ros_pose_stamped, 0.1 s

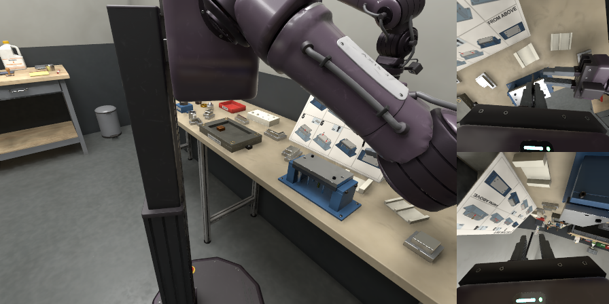R 503 -63 183, -10 95 -31, -90 -22 -37, 26. L 498 -21 252, 0 0 -100, -2 -100 0, 5. Base. Camera -7 -592 510, 13 86 -49, 99 -15 1
right_pose: {position: {x: 0.5029, y: -0.0630, z: 0.1830}, orientation: {x: -0.698, y: 0.410, z: 0.350, w: 0.471}}
right_gripper: {position: 0.0256}
left_pose: {position: {x: 0.4978, y: -0.0207, z: 0.2522}, orientation: {x: -1.000, y: 0.011, z: 0.001, w: 0.000}}
left_gripper: {position: 0.0047}
base: {forward: 0.0000, left: 0.0000, turn_left: 0.000}

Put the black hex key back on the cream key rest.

right_pose: {position: {x: 0.5007, y: -0.0578, z: 0.1857}, orientation: {x: -0.643, y: 0.439, z: 0.396, w: 0.487}}
left_pose: {position: {x: 0.4976, y: -0.0209, z: 0.2523}, orientation: {x: -1.000, y: 0.011, z: 0.001, w: 0.001}}
left_gripper: {position: 0.0043}
base: {forward: -0.0001, left: -0.0002, turn_left: 0.000}
